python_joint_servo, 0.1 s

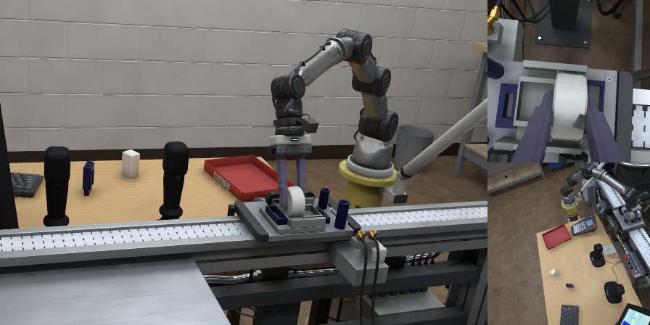R joints -34 38 9 61 24 60 114, 458 412 256, 0 42 -91, 100 0 0, 30. Camera 1083 1571 842, -37 -85 -37, -93 35 12
arm.servo_j([-0.597, 0.657, 0.161, 1.056, 0.415, 1.049, 1.998])
arm.gripper.move(0.030)

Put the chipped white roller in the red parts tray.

arm.servo_j([-0.597, 0.656, 0.150, 1.044, 0.410, 1.070, 2.008])
arm.gripper.move(0.000)
